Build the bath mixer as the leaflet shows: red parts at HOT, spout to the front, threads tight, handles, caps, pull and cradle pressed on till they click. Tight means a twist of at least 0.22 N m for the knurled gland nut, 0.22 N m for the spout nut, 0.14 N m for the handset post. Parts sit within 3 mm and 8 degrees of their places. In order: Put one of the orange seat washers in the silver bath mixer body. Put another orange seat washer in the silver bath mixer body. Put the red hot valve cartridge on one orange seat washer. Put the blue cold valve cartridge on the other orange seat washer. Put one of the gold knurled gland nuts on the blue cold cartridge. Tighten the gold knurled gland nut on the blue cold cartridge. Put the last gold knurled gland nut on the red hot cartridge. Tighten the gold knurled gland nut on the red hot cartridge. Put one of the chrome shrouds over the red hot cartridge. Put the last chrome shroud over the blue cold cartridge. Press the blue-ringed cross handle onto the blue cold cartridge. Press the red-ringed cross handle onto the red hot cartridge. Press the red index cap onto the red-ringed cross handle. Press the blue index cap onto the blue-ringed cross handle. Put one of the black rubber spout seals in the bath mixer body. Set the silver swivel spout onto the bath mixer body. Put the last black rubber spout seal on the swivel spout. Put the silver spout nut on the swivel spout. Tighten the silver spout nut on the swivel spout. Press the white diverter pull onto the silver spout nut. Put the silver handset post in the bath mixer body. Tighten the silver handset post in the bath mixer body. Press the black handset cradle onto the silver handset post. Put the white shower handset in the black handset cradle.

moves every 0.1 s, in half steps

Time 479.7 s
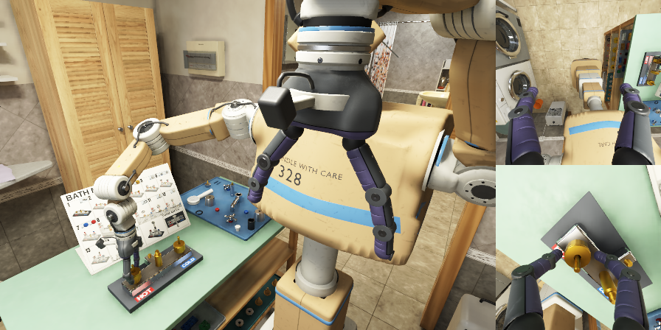C524 R412671418500600499477501597047t500468646i500531646e427570459 L518544314498600498422500562126t500575646i500426647e573489346

R502496500500436500500t500510498i500487497
Rt500499501i500503501
R504496502500496500500
R504496502t500496501
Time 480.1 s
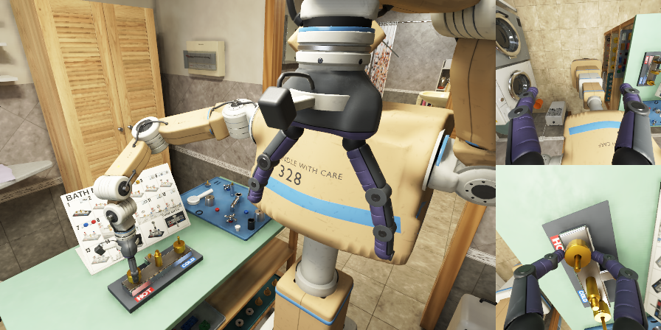C524 R412671418500600499450501586042t500470646i500529646e427569458 L518544314498600498422500562126t500575646i500426647e573489346

Rt500498500
R502496500500502500500t500506500i500494500
R504496500500506500500t500503499i500496499
R504496500500514500500t500510497i500485496
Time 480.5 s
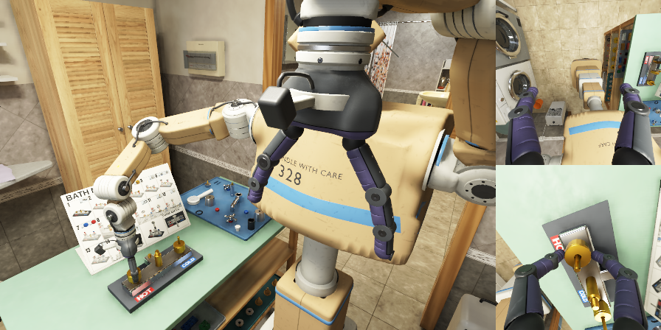C524 R412671418501600499451501587039t500472646i500527646e427569458 L518544314498600498422500562126t500575646i500426647e573489346

R502498502500530500500t500517494i500475491
R502498502500548500500t500523492i500467487
R502496500500572502500i500469487
R502496500500594502500t500524492i500468487
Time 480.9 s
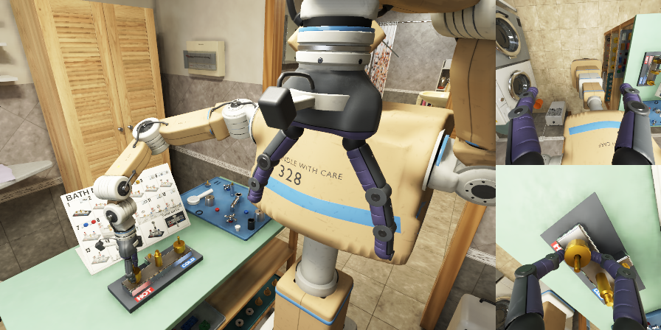C524 R412671418500600499484501599035t500473645i500524645e427570459 L518544314498600498422500562126t500575646i500426647e573489346

R502496500500602500500
R500496502500604500500
R500496502500606500500i500468486
R500496502500606502500
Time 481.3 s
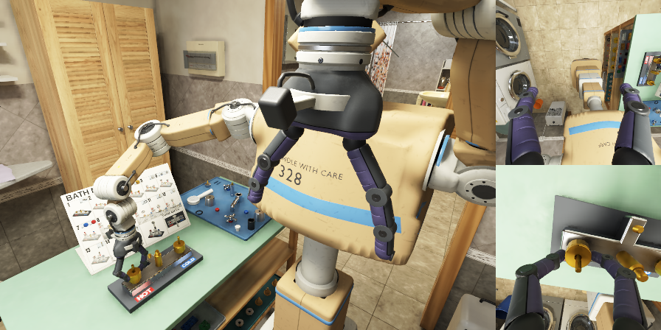C524 R412671417500600499557501582034t500474645i500525646e428572460 L518544313498600498422500562126t500575646i500426647e573489346

R500496502500608502500e500504496
R502496502500604500500
R502496502500606500500
R502496502502606500500
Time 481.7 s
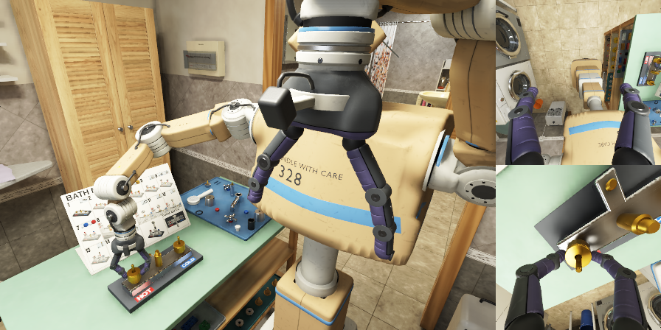C524 R412671417499600500598501518034t500474645i500525646e428573460 L518544314498600498422500562126t500575646i500426647e573489346

R502496504502604500500
R502496504500606500500
R502496504500606500500
R502496504500604500500
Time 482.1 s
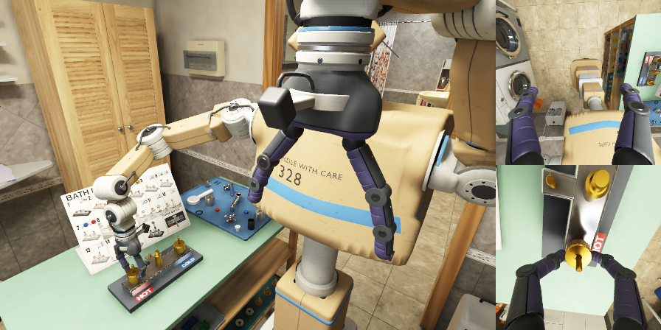C524 R411671417500600500583501444034t500474645i500525646e429575461 L518544314498600498422500562126t500575646i500426647e573489346

R502498504500606500500
R504498503500608500500
R504498503502606500500
R504498502502606500500
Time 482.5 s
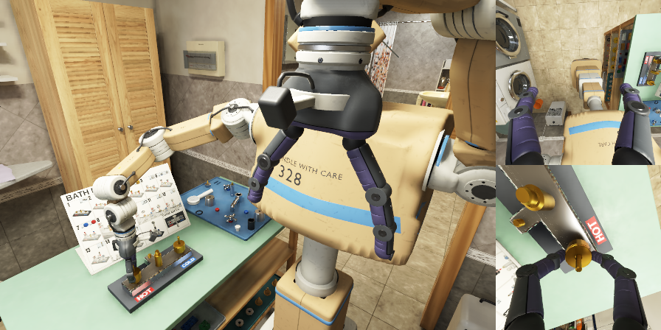C524 R411671417500600501520501402034t500475645i500525646e430577461 L518544314498600498422500562126t500575646i500426647e573489346

R506496501500606500500
R506496501500606500500e502504500
R504498502500606500500
R504498502500604500500
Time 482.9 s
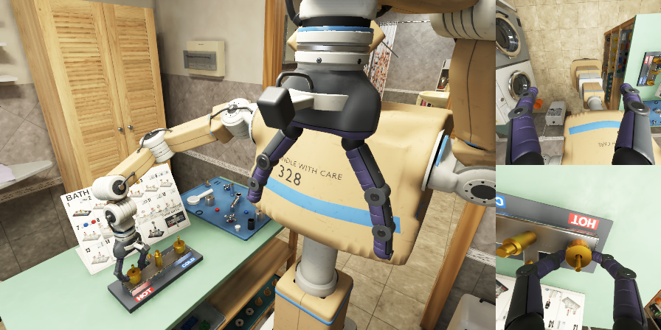C524 R411671417501600501445501417034t500474645i500525646e431579461 L518544314498600498422500562126t500575646i500426647e573489346

R504496502500604500500
R504496502500604500500
R504496502500606500500
R504496502500598500500
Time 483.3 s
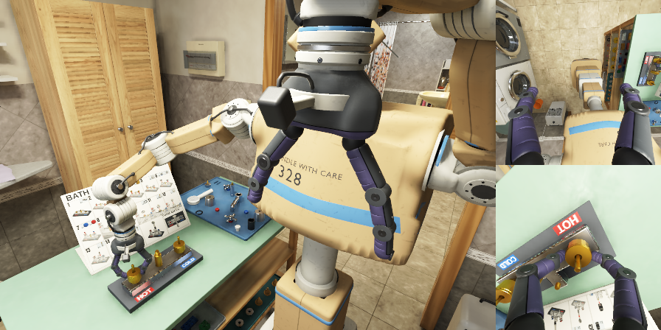C524 R411671418501600500402501479034t500474645i500525646e432581462 L518544314498600498422500562126t500575646i500426647e573489346

R504496500500562500500
R504496500500522500500
hold
hold
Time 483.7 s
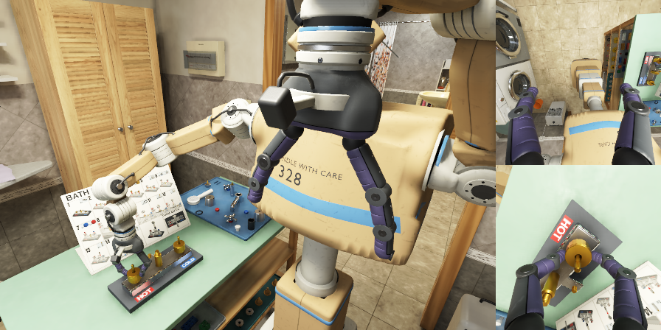C524 R411671418501600500400501507034t500474645i500525646e432582462 L518544314498600498422500562126t500575646i500426647e573489346

R504496500500496502500t500512497i500482495
R504496500500490502500t500499500i500499500
R502496500500476500500t500498500i500502500
R502498500500456500500t500496500i500504500
